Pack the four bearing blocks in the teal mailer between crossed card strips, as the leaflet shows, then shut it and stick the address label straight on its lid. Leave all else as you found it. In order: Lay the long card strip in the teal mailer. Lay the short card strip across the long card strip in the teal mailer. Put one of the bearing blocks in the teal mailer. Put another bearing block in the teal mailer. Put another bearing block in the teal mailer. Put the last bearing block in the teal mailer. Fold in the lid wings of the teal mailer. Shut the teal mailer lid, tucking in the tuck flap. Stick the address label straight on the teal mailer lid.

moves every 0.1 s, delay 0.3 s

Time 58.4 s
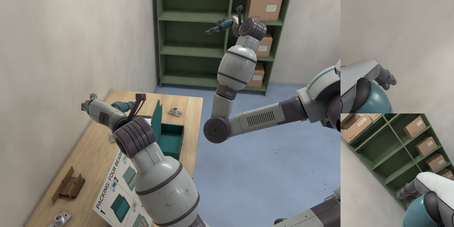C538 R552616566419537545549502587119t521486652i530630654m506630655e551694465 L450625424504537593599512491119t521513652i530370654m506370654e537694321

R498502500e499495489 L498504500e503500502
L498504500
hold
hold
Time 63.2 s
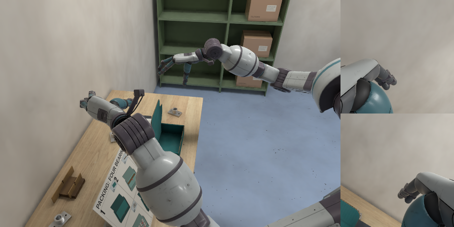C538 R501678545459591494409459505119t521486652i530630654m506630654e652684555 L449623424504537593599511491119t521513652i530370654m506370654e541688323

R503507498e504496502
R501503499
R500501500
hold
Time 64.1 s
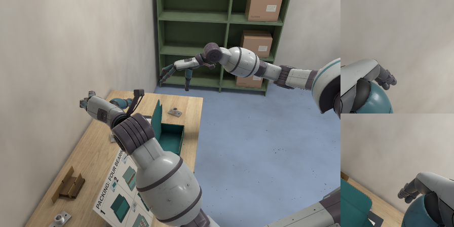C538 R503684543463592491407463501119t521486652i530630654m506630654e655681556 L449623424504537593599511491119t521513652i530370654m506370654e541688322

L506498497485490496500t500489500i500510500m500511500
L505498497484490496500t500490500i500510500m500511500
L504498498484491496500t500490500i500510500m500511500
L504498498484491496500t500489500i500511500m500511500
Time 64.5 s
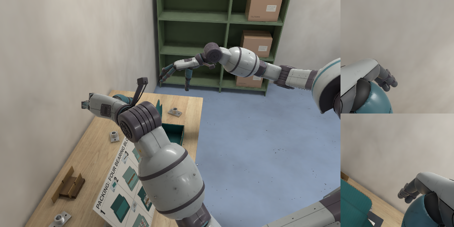C538 R503684543463592491407463501119t521486652i530630654m506630654e655681556 L451624423498549587600505499109t522507653i530378655m506377654e538682320

L505498498485491496500t500488500i500510500m500511500
L505498498485491496500t500488500i500510500m500511500
L504499499484490495500t500489500i500511500m500511500
L504498499484490495500t500490500i500511500m500511500
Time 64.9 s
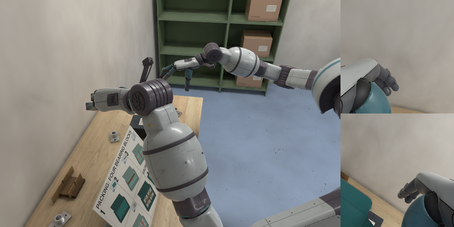C538 R503684543463592491407463501119t521486652i530630654m506630654e655681556 L453624420489570571599500515079t522492653i530393655m506392654e532668321

L504498499484491496500t500491500i500511500m500511500
L504499498484491496500t500492500i500505500m500505500
L504499499485491496500t500498500i500504500m500504500e492469513
L504499499485491496500t500498500e493465510
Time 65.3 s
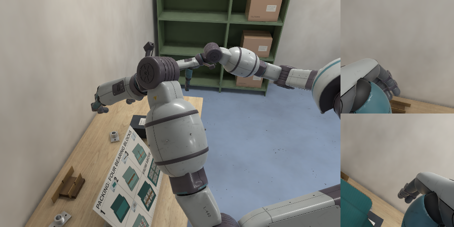C538 R503684543463592491407463501119t521486652i530630654m506630654e655681556 L454624419486583554596498528055t522480653i530404655m506404655e528659324

L504499499484491496500i500503500e494463510
L504499500485491495500t500493499i500506499m500503499e495450503
L504500501485491495500t500498500i500500499m500501500e497432494
L503499498485491496500i500499500m500499500e502423493
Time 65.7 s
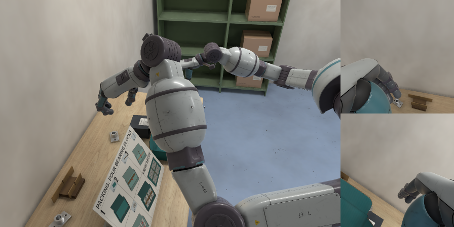C538 R503684543463592491407463501119t521486652i530630654m506630654e655681556 L456624417486594532591500542043t522474653i530411655m506411654e525646329

L503499496485490496500e507425500
L503498497486490495500m500499500e510429511
L503501499486491495500t500501500e512436519
L503500500485491496500e514443526
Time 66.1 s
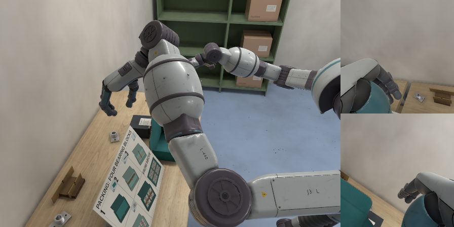C538 R503684543463592491407463501119t521486652i530630654m506630654e655682556 L458625416489599508584505554038t522471653i530413654m506413654e524619328

L503500499485491496500e515449533
Re500500500 L502500498486491495500e517454537
L502500498487491496500e517462539
L502498499492495498500
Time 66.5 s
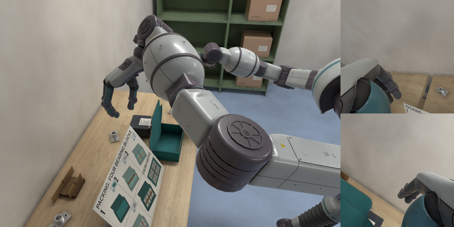C538 R503684543463592491407463501119t521486652i530630654m506630654e655681556 L460625414497599485576512564040t521472653i530412655m506411654e529591336

Le504492509
L499501499499500500500
hold
L500499500
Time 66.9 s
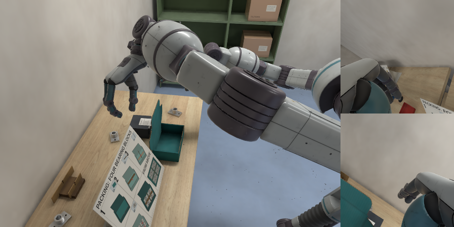C538 R503684544463592491407463501119t521486652i530630654m506630654e655682557 L461624413505594468569520570040t521472653i530412655m506411654e535575351

hold
hold
hold
L500501500
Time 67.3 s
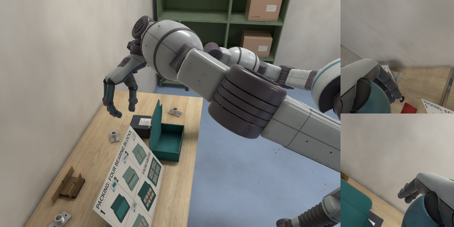C538 R503684543463592491407463501119t521486652i530630654m506630654e655682557 L461624413505594467569521570040t521472653i530412655m506411654e535575351

hold
hold
hold
B501501499
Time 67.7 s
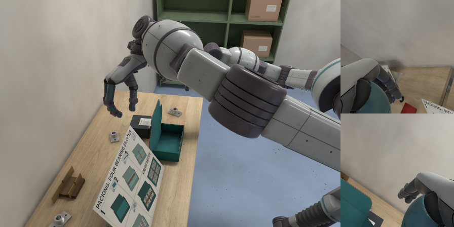C538 R503684544463592491407463501119t521486652i530630654m506630654e655682557 L461625413505594467569521570040t521472653i530412655m506411654e535575351

B503504495
L500500500 B507509490
B512513485
B516518480
B519522475
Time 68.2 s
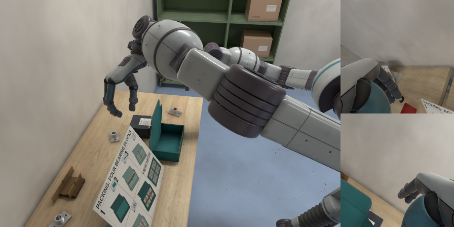C538 R504684544463592491407463501119t521486652i530630654m506630654e655682556 L461624414505594467569521569040t521472653i530412655m506411654e534575351

B521525471
B524528468
B527530465
B529532462
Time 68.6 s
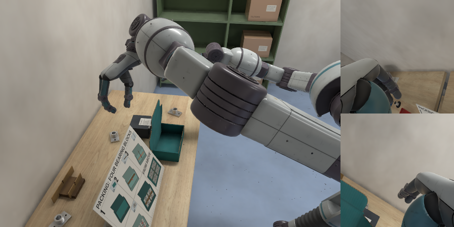C538 R505684547462592494408463508119t521486652i530630654m506630654e658682548 L453625420503594467574521564040t521472653i530412655m506411654e521575353

B531534460
B532536458
B532536458
B532536458
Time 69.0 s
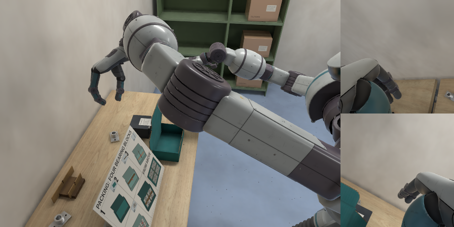C538 R509684552461592498409462518119t521486652i530630654m506630654e661682535 L444624432499594466580521556040t521472653i530412655m506411654e502575358

B532535459
B531534459
B529533461
B527531464
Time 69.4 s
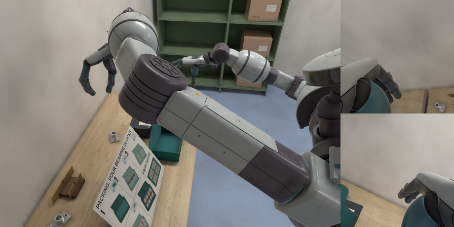C538 R514684557462592503412462529119t521486652i530630654m506630654e662682521 L433624446495594467587521545040t521472653i530412655m506411654e482575366

B525528468
B522525471
B519521475
B515517480
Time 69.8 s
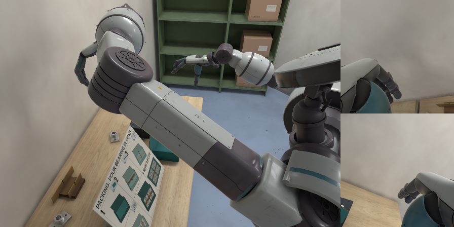C538 R519684562462592507416463539119t521486652i530630654m506630654e662682509 L426625461491594468591521535040t521472653i530412655m506411654e466575375

B511514485
B508510489
hold
hold
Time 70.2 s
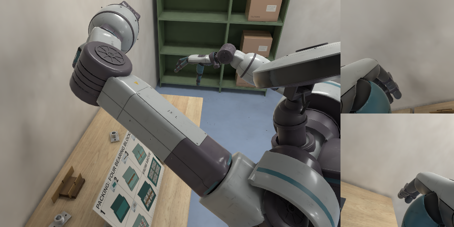C538 R522684564463592510419463545119t521486652i530630654m506630654e661682502 L422625470489594468594521528040t521472653i530412655m506411654e457575381

hold
hold
hold
hold
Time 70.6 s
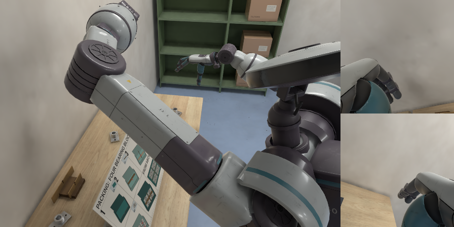C538 R522684564463592510420463546119t521486652i530630654m506630654e661682501 L421625472488594469594521527040t521472653i530412655m506411654e456575381

hold
hold
hold
L500502499i500501500
